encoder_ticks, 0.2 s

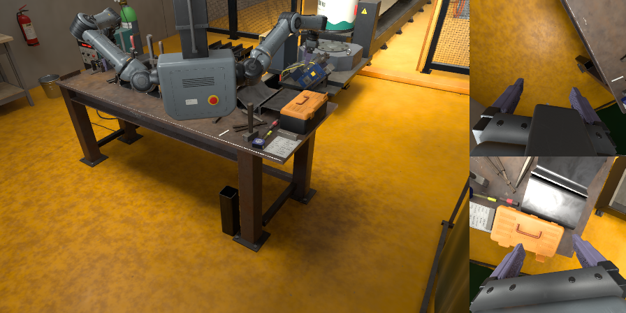R joints 133 38 145 52 45 66 -87, 524 -657 387, 14 16 -98, 97 -20 11, 94. L joints -22 136 21 94 -77 41 116, 459 456 447, 0 0 -100, 0 -100 0, 94. Torso joints 529. Base. Camera -1461 -20 1116, 81 -7 -58, -12 -99 -4
3559,2482,3696,2636,2560,2798,1061,94,1798,3590,2285,3120,1170,2511,3372,94,529,0,0,2048

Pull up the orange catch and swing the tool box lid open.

3584,2548,3689,2631,2542,2806,1247,94,1798,3591,2284,3119,1169,2511,3372,94,529,0,0,2048
